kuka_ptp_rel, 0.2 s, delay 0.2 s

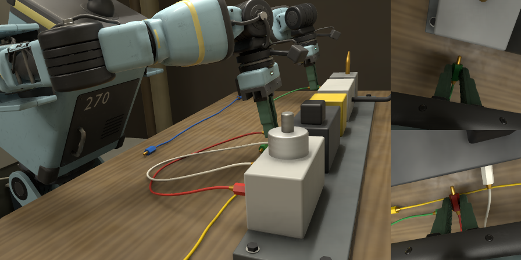R joints 124 25 -87 83 85 -89 57, 609 -121 59, 17 0 -98, 1 -100 0, 14. L joints 114 51 -72 85 79 -95 32, 606 358 58, 17 0 -98, 0 -100 0, 14. Torso joints 362. Base. Camera 804 -784 263, -46 84 -27, 89 45 -9

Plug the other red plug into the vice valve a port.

R: PTP_REL {A1 0.02, A2 0.00, A3 0.02, A4 -0.14, A5 0.03, A6 -0.01, A7 -0.14}
R: GRIP(0.4)
L: PTP_REL {A1 0.00, A2 -0.15, A3 -0.01, A4 -0.23, A5 -0.06, A6 0.02, A7 -0.09}
L: GRIP(0.0)
